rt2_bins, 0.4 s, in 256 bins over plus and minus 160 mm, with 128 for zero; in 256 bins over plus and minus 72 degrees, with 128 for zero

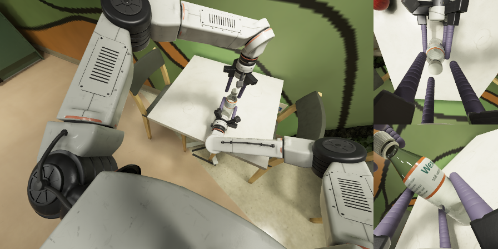R 657 52 818, 100 7 0, 7 -100 0, 81. L 657 41 932, 0 1 -100, -32 95 0, 58. Camera 118 31 1423, 47 23 -85, 44 -90 0

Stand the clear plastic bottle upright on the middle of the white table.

0 129 129 129 128 128 128 79 127 129 145 127 127 128 127
